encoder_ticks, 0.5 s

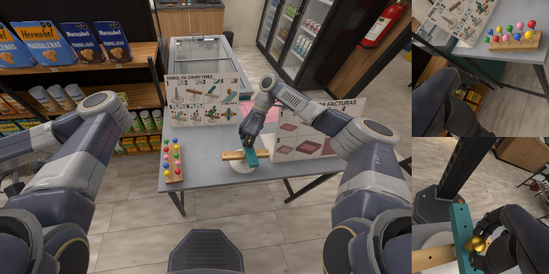R joints 31 79 -87 55 110 -105 -119, 489 -189 1001, 0 -1 -100, -83 56 -1, 27, tips 14 25 124, 25 67 126, 6 66 126, -10 41 66, -21 39 60. L joints 10 85 98 101 -62 -114 -142, 335 439 1022, -1 0 -100, -84 55 0, 96, tips 15 12 123, 21 -106 124, 4 -106 125, -13 -107 122, -28 -104 102. Torso joints 667. Base. Head 0 52. Camera 110 1 1521, 61 0 -79, 0 -100 0
2400,2944,1057,2671,3304,851,693,27,14,25,124,25,67,126,6,66,126,-10,41,66,-21,39,60,2166,3012,3160,3200,1346,755,429,96,15,12,123,21,-106,124,4,-106,125,-13,-107,122,-28,-104,102,667,0,0,2048,2048,2640

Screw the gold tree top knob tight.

2658,2892,1052,2962,3271,1217,1289,9,17,47,117,23,57,123,6,56,121,-10,41,62,-20,39,56,2166,3013,3160,3200,1346,754,428,96,15,12,123,21,-106,124,4,-106,125,-13,-107,122,-28,-104,102,667,0,0,2048,2048,2640
